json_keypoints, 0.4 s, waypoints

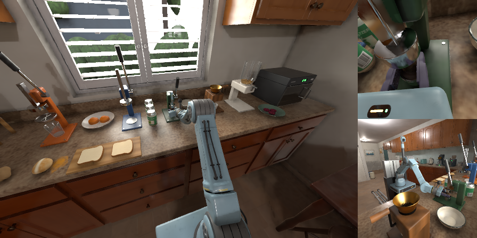R 830 -48 54, 95 26 -17, 26 -96 -1, 29. Camera 23 158 569, 77 -24 -59, -30 -95 0
{"arm": {"points": [715.6, -79.0, 75.0, 823.1, -23.8, 54.4, 836.1, -71.3, 53.9]}}

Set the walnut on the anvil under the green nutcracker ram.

{"arm": {"points": [716.3, -80.2, 75.0, 821.8, -18.2, 54.4, 838.6, -79.4, 53.8]}}
